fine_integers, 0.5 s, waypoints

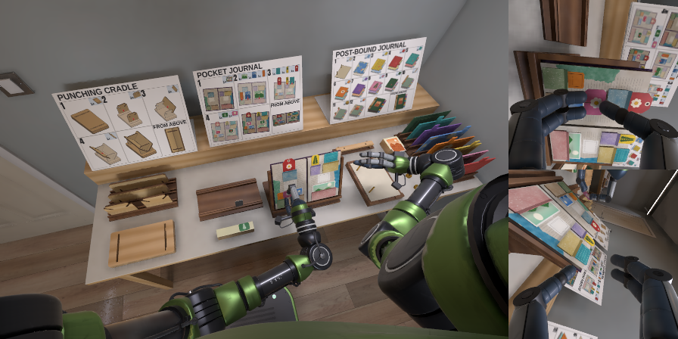R 471 -458 1047, 37 93 -7, -33 21 92, 50, tips 0 -34 145, 12 33 147, -12 33 146. L 429 -198 965, 87 5 -50, 50 2 87, 15, tips 0 16 129, 12 -16 130, -12 -16 130. Base. Camera 100 -16 1704, 52 -9 -85, -18 -98 0
47059,-45847,104727,-134,19890,17107,4996,0,-3427,14537,1151,3267,14671,-1151,3291,14639,42940,-19805,96470,15500,16317,9491,1530,0,1635,12884,1152,-1628,13017,-1152,-1583,13015,0,0,0

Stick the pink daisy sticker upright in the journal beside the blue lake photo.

47052,-45843,104734,-136,19887,17111,5048,0,-3453,14540,1151,3207,14672,-1151,3322,14643,44306,-21760,96003,15063,15728,9984,1362,0,1608,12828,1152,-1615,13045,-1151,-1475,12983,-10,-36,-5
